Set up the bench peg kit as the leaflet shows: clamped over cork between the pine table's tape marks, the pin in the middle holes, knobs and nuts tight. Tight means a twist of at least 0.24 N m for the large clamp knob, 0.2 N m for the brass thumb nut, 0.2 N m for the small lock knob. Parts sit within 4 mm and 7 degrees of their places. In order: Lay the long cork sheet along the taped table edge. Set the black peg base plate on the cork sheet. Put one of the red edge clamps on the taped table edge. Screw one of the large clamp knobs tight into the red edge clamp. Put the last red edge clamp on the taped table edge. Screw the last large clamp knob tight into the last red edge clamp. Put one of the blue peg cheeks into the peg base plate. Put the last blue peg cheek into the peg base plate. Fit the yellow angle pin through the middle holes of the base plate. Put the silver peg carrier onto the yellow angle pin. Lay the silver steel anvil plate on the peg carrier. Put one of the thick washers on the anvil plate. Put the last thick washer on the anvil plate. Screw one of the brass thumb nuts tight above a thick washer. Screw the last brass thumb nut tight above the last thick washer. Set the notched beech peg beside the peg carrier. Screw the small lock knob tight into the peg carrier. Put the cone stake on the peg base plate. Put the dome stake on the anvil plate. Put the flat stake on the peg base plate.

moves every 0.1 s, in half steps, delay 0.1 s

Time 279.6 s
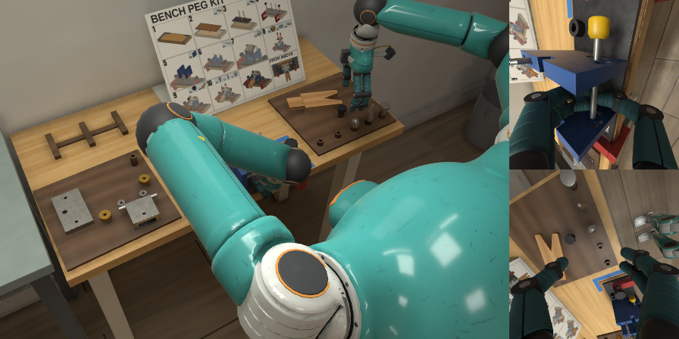C549 R565698486500600500518500402076t500453646i512546647m488546647e634641456 L505726438469578553541562433002t500510629i512491630m488491630e468634383

hold
Lt500494497i500508496m500506497
Lm500504499
Lt500494497m500505499
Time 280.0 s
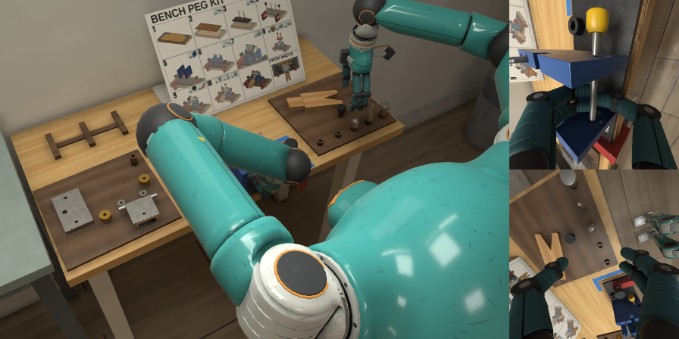C549 R564697486500600500518500402076t500453646i512546647m488546647e633641456 L504726438468579553542562433000t500507627i512493630m488495628e469634383

Lt500493496i500507497m500505498
L506498499
L509498501t500493496m500505498
L510496503t500495497i500505497m500503499
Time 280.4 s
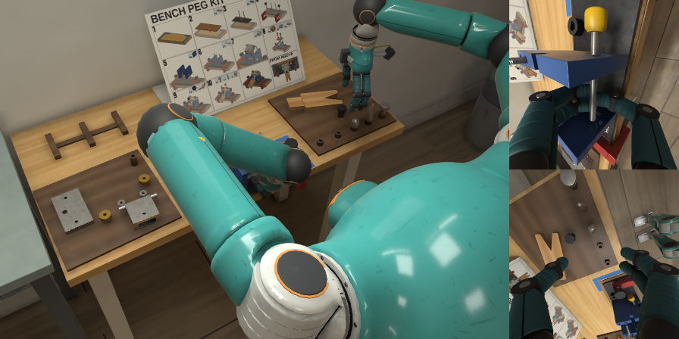C549 R565697486500600500518500402076t500453646i512546647m488546647e633641456 L505727438468579553542562433000t500505628i512496630m488497628e469634383

Lt500502499i500498499m500496500
Lt500509502i500491501m500489502
Lt500511502i500489501m500487502
Lt500510502i500489501
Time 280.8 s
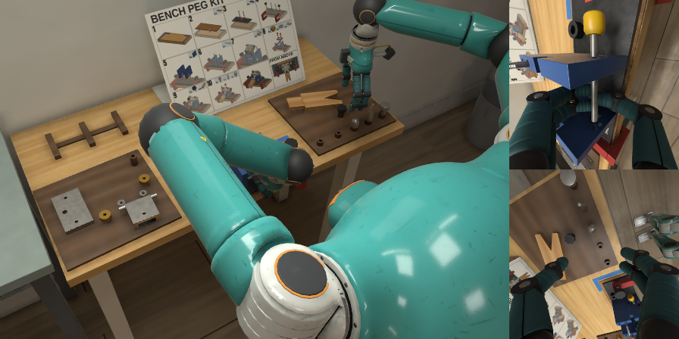C549 R565697486500600500518500402076t500453646i512546647m488546647e633641456 L506726438468578553542562433002t500511629i512491630m488492629e469634384

Lt500506500i500494500
Lt500502500i500498500
hold
L500498500t500499500
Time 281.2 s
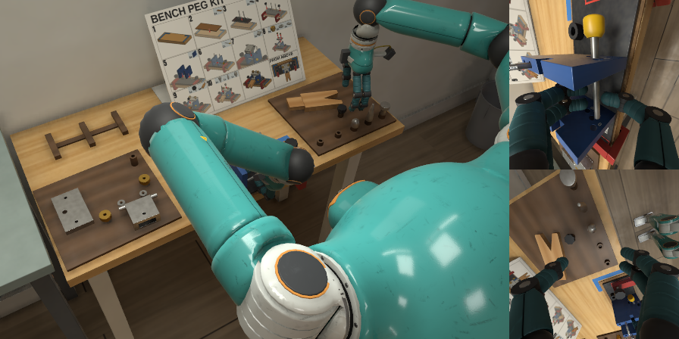C549 R565698486500600500518500402076t500453646i512546647m488546647e633641456 L506726438468578553541562433016t500518630i512484631m488485631e470634384

L503492500
L504492498t500494500i500505500m500505500
hold
Li500505500m500505500
